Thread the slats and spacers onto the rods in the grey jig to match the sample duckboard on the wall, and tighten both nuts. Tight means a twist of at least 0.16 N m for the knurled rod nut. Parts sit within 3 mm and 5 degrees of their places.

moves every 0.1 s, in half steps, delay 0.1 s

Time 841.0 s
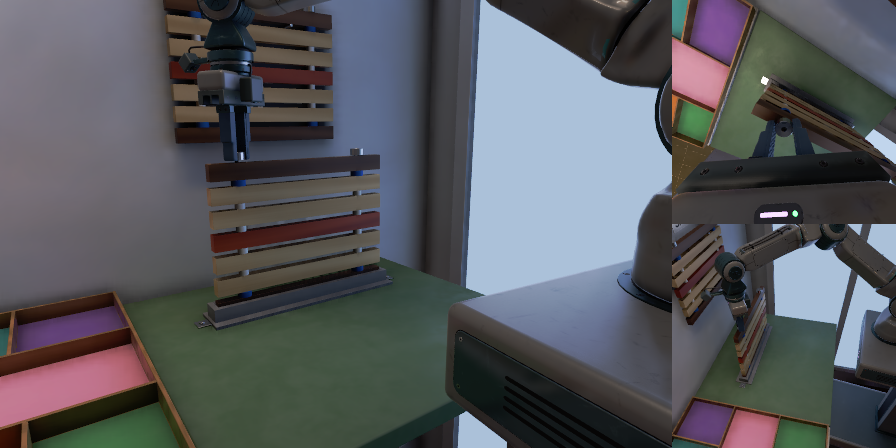C512 R459513431500600500538500592024e543443409

R503500501500524500500
R503500501500566500500
R503500501500596500500
R501500502500608500500
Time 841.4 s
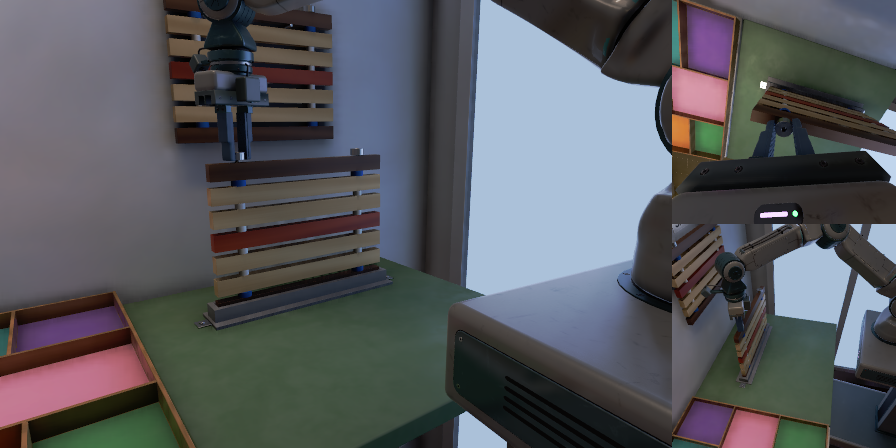C512 R459513431500600500572500569023e543441406

R501500502500610500500
R503500501500608500500e494486483
R503498501500608500500
R503498503500608500500
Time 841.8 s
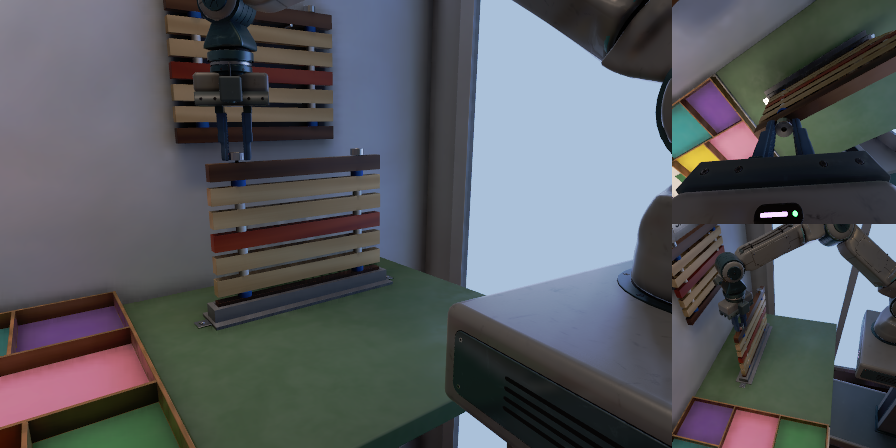C512 R459513431500600500600500494023e541438402

R503498503500608500500
R503498503500608500500
R503498503502606499500
R503498503501606497500
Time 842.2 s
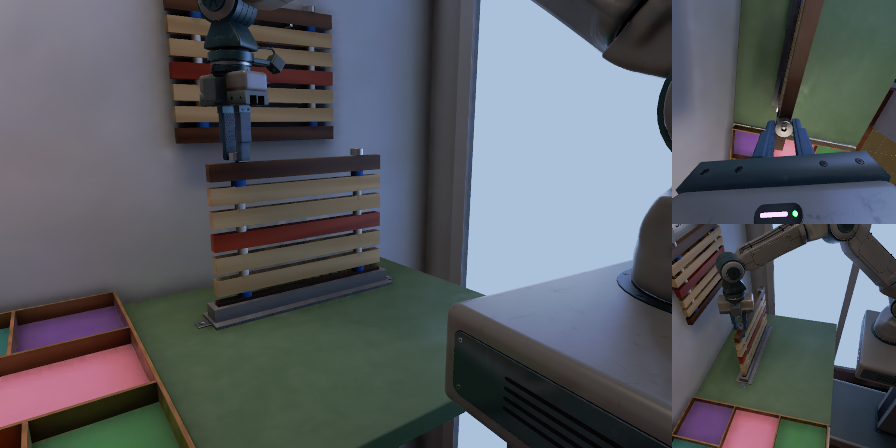C512 R459513430499600500557500418023e538434397

R503498503499608498500
R503498503500608500500
R503498503502608499500
R503498503499608498500e489496483
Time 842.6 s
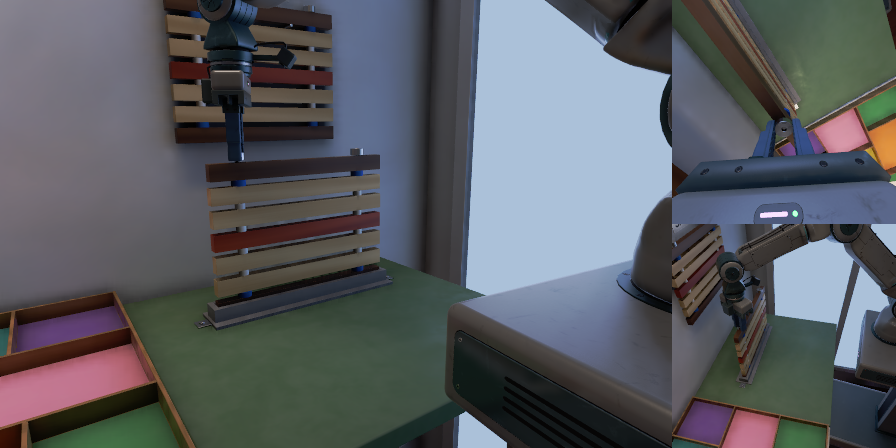C512 R459513431500600500490500401023e535432392

R503498503499608498500
R504498500500608500500
R504498500500608500500
R503498501500606500500
